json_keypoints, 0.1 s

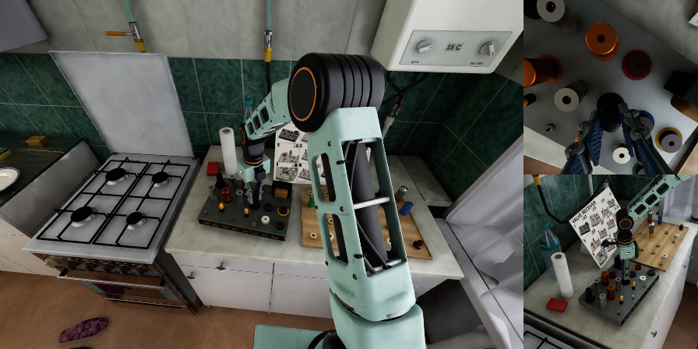R 515 222 102, 0 1 -100, 63 -78 0, 23. Base. Camera 1 143 713, 72 7 -69, 10 -100 0
{"arm": {"points": [514.7, 221.1, 222.4, 501.5, 239.0, 102.5, 528.7, 205.2, 102.3]}, "base": [0.0, 0.0, 0.000]}

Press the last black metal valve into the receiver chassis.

{"arm": {"points": [514.6, 220.7, 221.4, 497.1, 244.1, 101.5, 533.2, 199.2, 101.3]}, "base": [-0.2, 0.0, 0.000]}
